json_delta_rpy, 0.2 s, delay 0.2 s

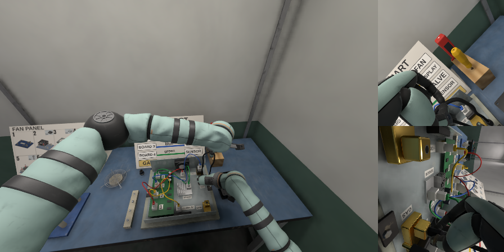R 504 -49 70, 74 11 -66, -14 99 1, 1, tips 8 29 104, 13 48 105, 6 38 52. L 508 -74 235, 0 -1 -100, -99 -15 0, 0, tips 15 -32 91, 16 -46 92, 5 -37 53. Base. Camera 121 3 643, 82 3 -56, 3 -100 0

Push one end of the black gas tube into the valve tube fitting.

{"right": {"position": {"x": 0.4, "y": -0.2, "z": 0.6}, "grip": 0.00}}
